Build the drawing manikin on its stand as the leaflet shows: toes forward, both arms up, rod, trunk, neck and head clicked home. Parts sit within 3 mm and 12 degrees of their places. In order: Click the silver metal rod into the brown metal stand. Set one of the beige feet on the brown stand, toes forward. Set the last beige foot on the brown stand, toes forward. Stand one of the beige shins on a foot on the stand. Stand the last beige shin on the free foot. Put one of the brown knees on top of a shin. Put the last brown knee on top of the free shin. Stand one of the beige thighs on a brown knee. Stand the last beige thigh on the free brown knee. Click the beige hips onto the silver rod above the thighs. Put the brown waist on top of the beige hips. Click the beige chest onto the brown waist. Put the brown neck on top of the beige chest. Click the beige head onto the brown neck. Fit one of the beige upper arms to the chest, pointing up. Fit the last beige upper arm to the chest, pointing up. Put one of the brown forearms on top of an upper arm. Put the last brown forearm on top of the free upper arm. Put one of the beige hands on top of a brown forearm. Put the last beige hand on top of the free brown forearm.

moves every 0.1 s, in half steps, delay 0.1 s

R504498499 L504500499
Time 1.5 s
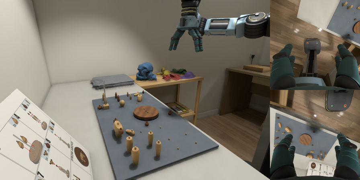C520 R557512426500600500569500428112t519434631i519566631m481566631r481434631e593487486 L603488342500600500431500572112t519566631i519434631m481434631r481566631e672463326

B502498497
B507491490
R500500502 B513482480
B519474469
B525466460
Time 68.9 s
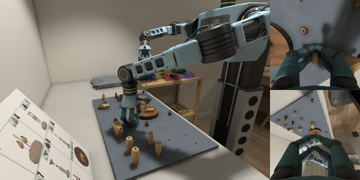C520 R515540494497574433600500495000t519495629i519505630m481505630r481495630e582485570 L494587391504600499456500410000t519508628i519495627m481485630r481515630e555505357

L495498517500544502500
L495498517500544502500
L495498515500542500500
L498504511500528500500
L499508504500514500500
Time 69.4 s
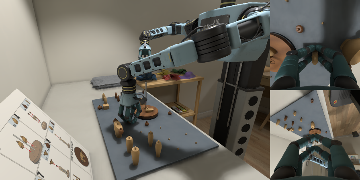C520 R515540494497574433600500495000t519495629i519505630m481505630r481495630e582485570 L492587395503600498430500428000t519508628i519495627m481485630r481515630e554505360

L502510502
L502508500
L504506499
hold
hold
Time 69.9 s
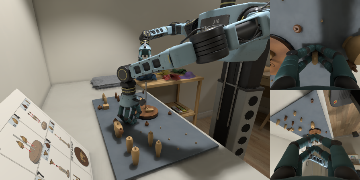C520 R515540494497574433600500495000t519495629i519505630m481505630r481495630e582485570 L492589395503600497428500431000t519508628i519495627m481485630r481515630e553506362

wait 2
Lt500503500i500498500m500508497r500493497
Lt500510502i500489503m500499500r500502500
Lt500514503i500483504m500493501r500508501
Lt500512503m500491501r500508501
Lt500507501i500490502r500508501
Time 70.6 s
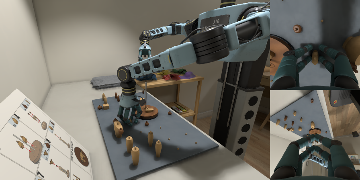C520 R515540494497574433600500495000t519495629i519505630m481505630r481495630e582485570 L492589395503600498428500431019t519519630i519483630m481482631r481519630e553506362

Lm500496500
Lm500499500r500505500
Li500499500
hold
Lr500501501
Lr500500501
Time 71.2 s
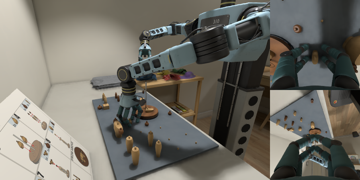C520 R515540494497574433600500495000t519495629i519505630m481505630r481495630e582485570 L492589395503600498428500431031t519523631i519477631m481477631r481526631e553506362

Lr500499501
hold
Lr500498500
L498492502
L490478510503502504500r500497500
L480464522507502507500
L468460535510502510500
L470466534510500508500
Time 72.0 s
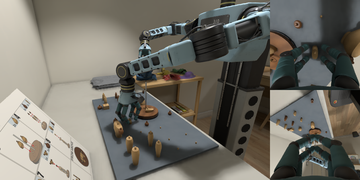C520 R515540494497574433600500495000t519495629i519505630m481505630r481495630e582485570 L490585398500600500427500432031t519523631i519477631m481477631r481523632e553505362

L480480522
hold
hold
hold
hold
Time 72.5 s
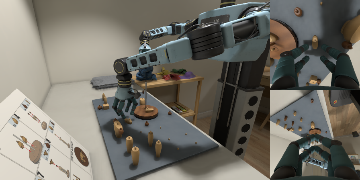C520 R515540494497574433600500495000t519495629i519505630m481505630r481495630e582485570 L486582402498600503427500431031t519523631i519477631m481477631r481523632e552504365

L499516504500500502500
L495532507
L494540509
L493534507
L497522505
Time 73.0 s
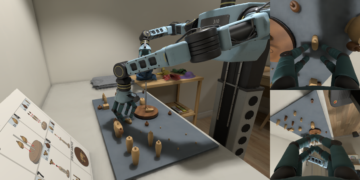C520 R515540494497574433600500495000t519495629i519505630m481505630r481495630e582485570 L485587403497600503427500431031t519523631i519477631m481477631r481523632e551506368

hold
hold
L502500500
hold
hold
Lt500489500i500511500m500511500r500494499
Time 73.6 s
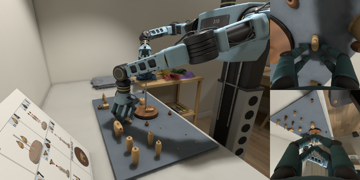C520 R515540494497574433600500495000t519495629i519505630m481505630r481495630e582485570 L484589404497600503427500431030t519523631i519477631m481477631r481523632e551508370

hold
Lt500495500i500505500m500505500r500494500
Lt500499500i500502500m500504500r500495500
Li500500499r500495500
Lt500497499i500504499m500503499r500498499
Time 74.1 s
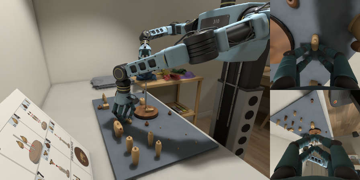C520 R515540494497574433600500495000t519495629i519505630m481505630r481495630e582485570 L484589404497600503427500431016t519516631i519483631m481486631r481516631e551508371

Lt500494498i500510497m500508497r500493497
Lt500491497i500515495m500512495r500489495
Lt500491496i500515494m500512494r500489495
Lt500490496i500515494m500508496
hold
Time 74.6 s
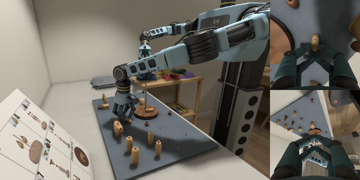C520 R515540494497574433600500495000t519495629i519505630m481505630r481495630e582485570 L484589404497600503427500431013t519514630i519485631m481495628r481507628e551508371

hold
Li500515494
L504498497
L502486500500504500500
L503472504500508500500
L503460518500522500500
L504458534500534500500
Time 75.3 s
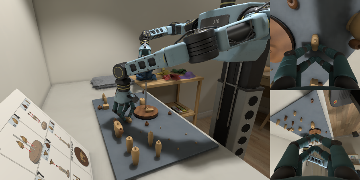C520 R515540494497574433600500495000t519495629i519505630m481505630r481495630e582485570 L484586404497600503425500434012t519514630i519485631m481495628r481507628e551507370

L505462550500544500500
L507468558500546500500
L508474562500548500500
L508478564500548498500
L506480564498548498500
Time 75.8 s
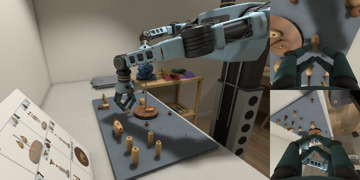C520 R515540494497574433600500495000t519495629i519505630m481505630r481495630e582485570 L485579415498600503408500461012t519514630i519485631m481495628r481507628e549504374

L506480562498548500500
L508480562498548500500
L511478559500548502500
L519478557500548500500
L527478554500548500500
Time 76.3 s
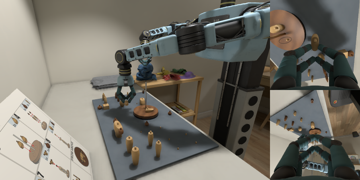C520 R515540494497574433600500495000t519495629i519505630m481505630r481495630e582485570 L486575429500600503400500496012t519514630i519485631m481495628r481507628e548503384

L539480546498548500500
L552480537500548502500
L563482519500548502500
L568484505500548500500
L572488493500548498500
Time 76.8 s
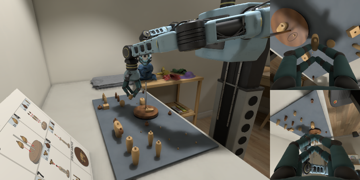C520 R515540494497574433600500495000t519495629i519505630m481505630r481495630e582485570 L496571437500600502405499531012t519514630i519485631m481495628r481507628e548500383

L573492486498548498500
L572492484498548500500
L572494482500548500500
L571500478500548498500
L567508475500548498500
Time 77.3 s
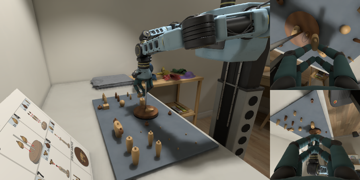C520 R515540494497574433600500495000t519495629i519505630m481505630r481495630e582485570 L510570435499600501422499563012t519514630i519485631m481495628r481507628e549497371

L554524472498548498500e511498463
L539538470498548500500e508504476
L517548470498548500500
L501550475500544500500
L494538481500532500500
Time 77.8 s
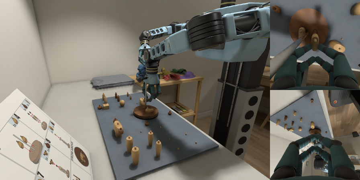C520 R515540494497574433600500495000t519495629i519505630m481505630r481495630e582485570 L519576429499600500449500586012t519514630i519485631m481495628r481507628e551497364

hold
hold
hold
hold
L504500499502500502500
L504504499
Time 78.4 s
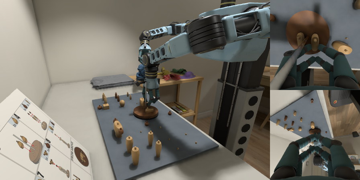C520 R515540494497574433600500495000t519495629i519505630m481505630r481495630e582485570 L518580428499600500459500591012t519514630i519485631m481495628r481507628e551499363

L504508499
L504512497
hold
hold
hold
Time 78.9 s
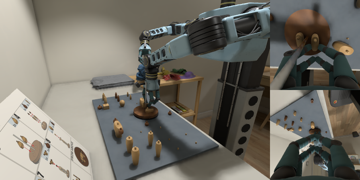C520 R515540494497574433600500495000t519495629i519505630m481505630r481495630e582485570 L518582428499600501459499591012t519514630i519485631m481495628r481507628e552500363

hold
L504502499
hold
L504502499
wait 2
L504500499
L504502499
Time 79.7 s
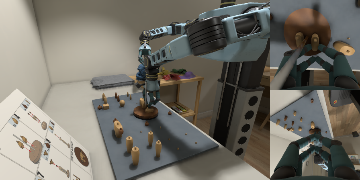C520 R515540494497574433600500495000t519495629i519505630m481505630r481495630e582485570 L519583428499600501459499591012t519514630i519485631m481495628r481507628e552501363

L504506499
L504508499
L502510500
L502510500
L502508498
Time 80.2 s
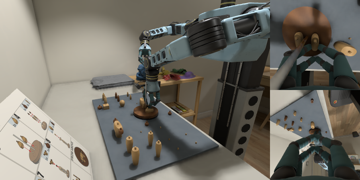C520 R515540494497574433600500495000t519495629i519505630m481505630r481495630e582485570 L519584428499600500459499591012t519514630i519485631m481495628r481507628e552501363

hold
hold
Lt500495499i500508498m500503499r500497499
Lt500499500i500499500m500501500r500501500
Lt500502500i500497500m500498500r500502500
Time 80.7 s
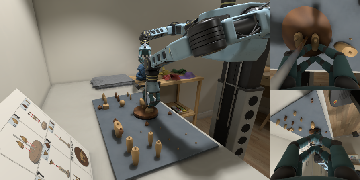C520 R515540494497574433600500495000t519495629i519505630m481505630r481495630e582485570 L519585428499600500459499591013t519514631i519486631m481495628r481507628e552502364

Lt500504500i500496500m500496500r500504500
hold
hold
Lt500502500i500496501
Lt500502500
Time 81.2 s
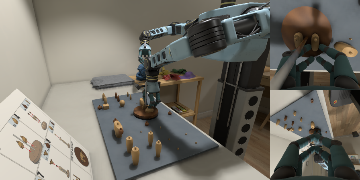C520 R515540494497574433600500495000t519495629i519505630m481505630r481495630e582485570 L519585428499600500459499591017t519517630i519484630m481491628r481512628e552502364

Lt500502500i500495501
Lt500502500
hold
Li500495502
Li500494502
hold
L504498499t500499500
L515482503t500498500i500494502
L526460507i500494502
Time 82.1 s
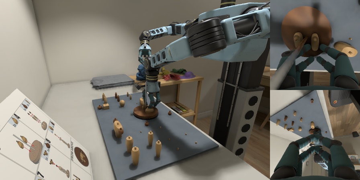C520 R515540494497574433600500495000t519495629i519505630m481505630r481495630e582485570 L519585428499600500459499591022t519519630i519481631m481491628r481512628e552502364

L535440512i500500501m500495501r500502501
L541428513502498500500t500501501i500503500m500493502r500505502
L544420498503490493500m500492502r500506502
L546418475506478487500i500502499m500494502r500505502
L539436438509470482500t500501500r500504501
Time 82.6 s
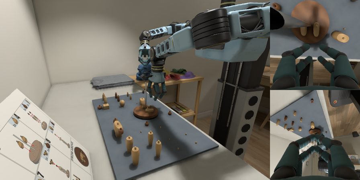C520 R515540494497574433600500495000t519495629i519505630m481505630r481495630e582485570 L526571429500600502456498590023t519519631i519480632m481484630r481516630e552496360

L529460407510466480500
L521482384512464479500m500498501r500502501
L515494375512464479500
L506500373513464481500
L497502374513464483500
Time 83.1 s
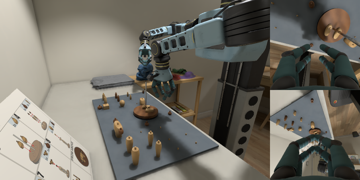C520 R515540494497574433600500495000t519495629i519505630m481505630r481495630e582485570 L532564409512599512435498576023t519520631i519480631m481481631r481520631e563493341

L482508375515464485500
L471512377515464485500e559502456
L457518380515464485500
L446520384516464487500
L440522387516464489500
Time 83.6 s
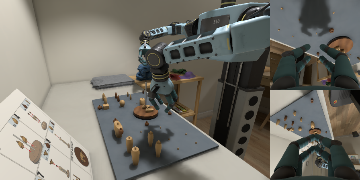C520 R515540494497574433600500495000t519495629i519505630m481505630r481495630e582485570 L526567383518594527417499556023t519520631i519480631m481481631r481520631e578495329

L437522392517466491500
L442522397517468493500
L448520408515470495500
L466512437510478498500
L484506468
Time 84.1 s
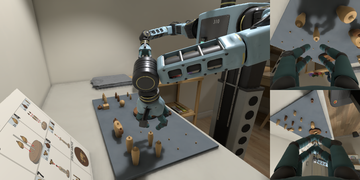C520 R515540494496575433600500495000t519495629i519505630m481505630r481495630e582485570 L513571362516588544406500534023t519520631i519480631m481481631r481520631e578499329

hold
R504500501
L502500500
hold
L502508502t500505500i500495500m500495500r500504500
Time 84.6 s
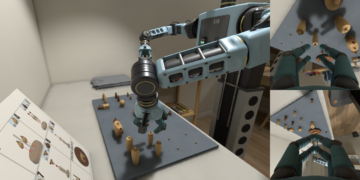C520 R515540494497574433600500495000t519495629i519505630m481505630r481495630e582485570 L512571360514588545405500531023t519520631i519480631m481481631r481520631e577500330

L501520506
L504530509
L504536511t500501500
L504534509
L503528507
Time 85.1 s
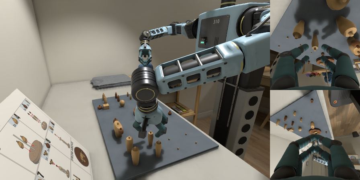C520 R515540494497575433600500495000t519495629i519505630m481505630r481495630e582485570 L512577361515588545405500531032t519524631i519476631m481476631r481524631e576502331

L503518506
L505510503
hold
R502498500
hold
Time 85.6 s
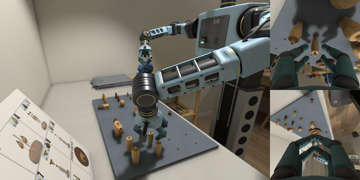C520 R515540494497575433600500495000t519495629i519505630m481505630r481495630e582485570 L512580362514588545405500531033t519524631i519476631m481476631r481524631e576504332

hold
Lt500489500i500511500m500506500r500494500
hold
Lt500495500i500505500m500506500r500494500
Lt500499500i500501500m500506500r500494500
Lt500499499i500502499m500502499r500499499
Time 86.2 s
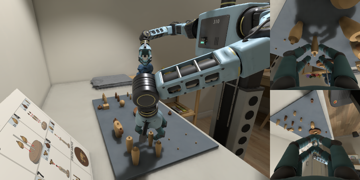C520 R515540494497575433600500495000t519495629i519505630m481505630r481495630e582485570 L512580362514588545405500531018t519516631i519482631m481482631r481518631e576504332

Lt500495499i500508498m500505498r500495498
Lt500493498i500510497m500507497r500493497
hold
L502498500i500509497
hold
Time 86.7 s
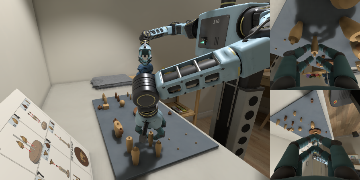C520 R515540494497575433600500495000t519495629i519505630m481505630r481495630e582485570 L512580362514588545405500531015t519515631i519484631m481490629r481510629e576504332

hold
L502484500
L501466506500498500500
L501442526500490500500
L501426551500482500500
L504418575500474498500
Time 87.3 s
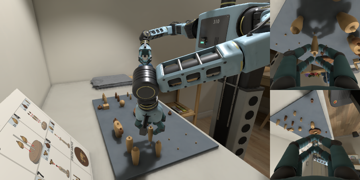C520 R515540494497575433600500495000t519495629i519505630m481505630r481495630e582485570 L512574364513588545404500528015t519515631i519484631m481490628r481509628e577502330

L503416589500470498500e510462488
L502416597502470498500
L503416601502470500500
L503416603502470500500
L503416603502470500500
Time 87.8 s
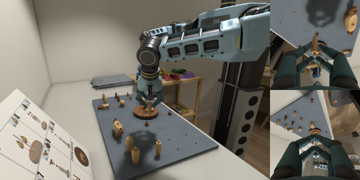C520 R515540494497574433600500495000t519495629i519505630m481505630r481495630e582485570 L512556384503589546400500507015t519515631i519484631m481490628r481509628e579494328

L503416603502470500500
L503418603502470500500
L503422603502468500500
L503434601502468500500e463464529
L503482589502468500500e465476529
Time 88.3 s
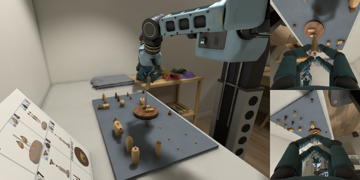C520 R515540494497575433600500495000t519495629i519505630m481505630r481495630e582485570 L512539406492589546401500484015t519515631i519484631m481490628r481509628e575487330

L503538571502470500500
L502584542502474500500
L501602518502480500500
L502604502
L504598497500494502500
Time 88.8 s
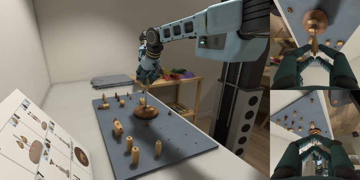C520 R515540494497574433600500495000t519495629i519505630m481505630r481495630e582485570 L511550418484589544406501465015t519515631i519484631m481490628r481509628e569487335

L504588497
L504578497
L504552497
hold
L504508497
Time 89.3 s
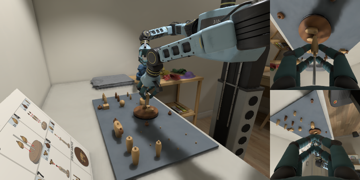C520 R515540494497574433600500495000t519495629i519505630m481505630r481495630e582485570 L511566418483588544407500464015t519515631i519484631m481490628r481509628e567495337

hold
hold
hold
L502504498502500500500
L502510498504500499500
L502516498
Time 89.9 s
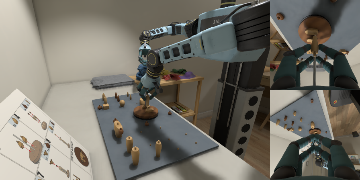C520 R515540494497574433600500495000t519495629i519505630m481505630r481495630e582485570 L512567418483588544407500464015t519515631i519484631m481490628r481509628e568495337

L502518498
L504518497
L504516499
hold
L502504500
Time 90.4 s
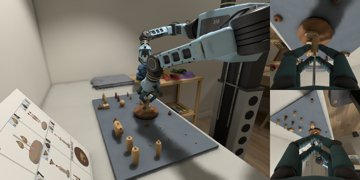C520 R515540494497574433600500495000t519495629i519505630m481505630r481495630e582485570 L512571417483588545407501464015t519515631i519484631m481490628r481509628e568497337

hold
hold
Lt500497499i500505499
Lt500499500i500500501
Lt500502500i500498500m500498500r500502500
Lt500505500i500496499m500495500r500505500
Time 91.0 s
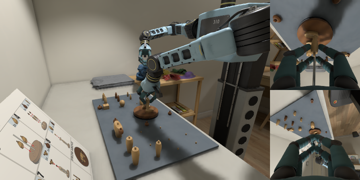C520 R515540494497574433600500495000t519495629i519505630m481505630r481495630e582485570 L512571417483588545407501464017t519515631i519482632m481490628r481509628e568498337

Lt500508500i500494499m500492501r500508501
Lt500506500i500496499m500491502r500509502
Lt500503500i500498500m500493502r500508502
Lm500495502r500506502
Lm500496501
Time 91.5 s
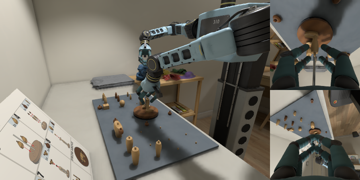C520 R515540494497574433600500495000t519495629i519505630m481505630r481495630e582485570 L512571417483588545407501464029t519523631i519477631m481481630r481519630e568498337

hold
hold
L510480480502498502500r500501500e513484485
L516462456505494503500
L522454421507490505500
L523458394509486504500
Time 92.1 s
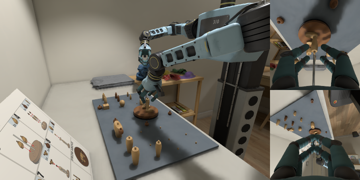C520 R515540494497574433600500495000t519495629i519505630m481505630r481495630e582485570 L513567413481587546408500462029t519523631i519477631m481478631r481522631e570496335

L519476376511484506500
L514496367513482506500
L509510364513482506500
L507518364511480506500
L507520364512480508500
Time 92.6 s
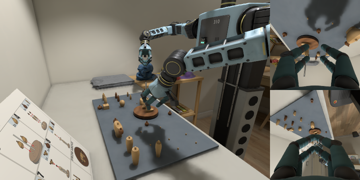C520 R515540494497574433600500495000t519495629i519505630m481505630r481495630e582485570 L515564387472582551413501450029t519523631i519477631m481478631r481522631e591495322

L507520364512480508500
L507520364512482508500
L505520367510482508500
L506520373510482508500
L507516387508484509500
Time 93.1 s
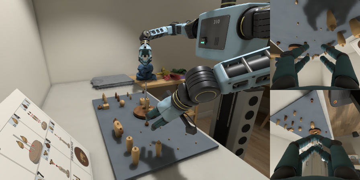C520 R515540494497574433600500495000t519495629i519505630m481505630r481495630e582485570 L516569358460575553421501439029t519523631i519477631m481478631r481522631e606496318

L506510422505488507500
hold
hold
hold
hold
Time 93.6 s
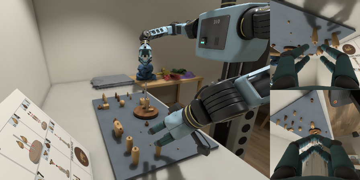C520 R515540494497575433600500495000t519495629i519505630m481505630r481495630e582485570 L516571346454572552425500434029t519523631i519477631m481478631r481522631e610497318

hold
hold
hold
L500500502
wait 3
L497518507
